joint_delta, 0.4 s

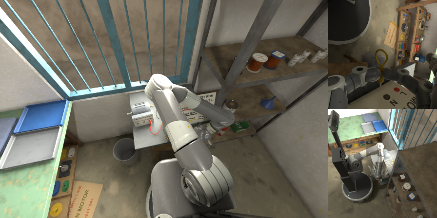R joints -22 80 -62 133 34 125 110, 289 -38 61, -17 67 -72, -8 72 69, 3, tips 0 -16 158, 30 94 176, 0 11 160, -30 95 176. Torso joints 756. Base. Camera 12 147 870, 58 -8 -81, -13 -99 0

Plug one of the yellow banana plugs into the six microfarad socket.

R717495563362397530463497t500516489i500501500m500473481r500501499 B500500500
